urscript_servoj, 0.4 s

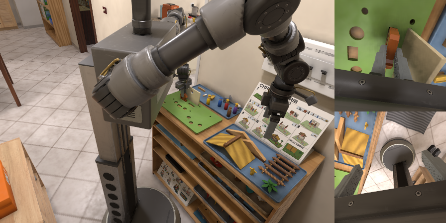R joints 133 -1 -136 98 -38 37 -165, 516 -59 410, 0 0 -100, -11 -99 0, 110. L joints 51 97 -124 114 -12 -26 50, 137 595 70, 9 12 -99, 63 77 15, 15. Torso joints 932. Base. Camera 295 -686 862, -17 79 -59, 97 24 4
servoj([2.3227, -0.0247, -2.3766, 1.7176, -0.6611, 0.6405, -2.8738]) # right
rq_move(0) # right
servoj([0.8890, 1.6985, -2.1659, 1.9972, -0.2169, -0.4480, 0.8785]) # left
rq_move(220) # left
set_torso([0.932])
set_base([0.000, 0.000, 0.0000])

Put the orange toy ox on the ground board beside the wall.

servoj([2.3232, -0.0240, -2.3765, 1.7187, -0.6611, 0.6400, -2.8736]) # right
servoj([0.8986, 1.6831, -2.1331, 1.9447, -0.3049, -0.3469, 0.9116]) # left
rq_move(255) # left
set_base([0.000, 0.000, -0.0003])
